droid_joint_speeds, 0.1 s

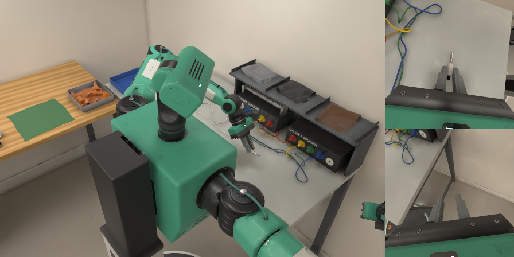R joints 89 96 -93 121 95 -51 -10, 496 -441 1009, 48 33 -81, 55 -83 -1, 26. L joints 92 46 -111 117 95 -38 -20, 504 76 919, 5 -58 -81, -99 -10 2, 13. Torso joints 643. Base. Camera -343 -571 1891, 49 59 -64, 77 -64 0

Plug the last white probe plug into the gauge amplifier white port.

[0.00, 0.00, 0.00, 0.00, 0.00, 0.00, 0.00, 0.76, 0.07, -0.38, 0.02, 0.06, -1.08, 0.07, 1.77, 1.00, 0.000, 0.000, 0.000, 0.00]
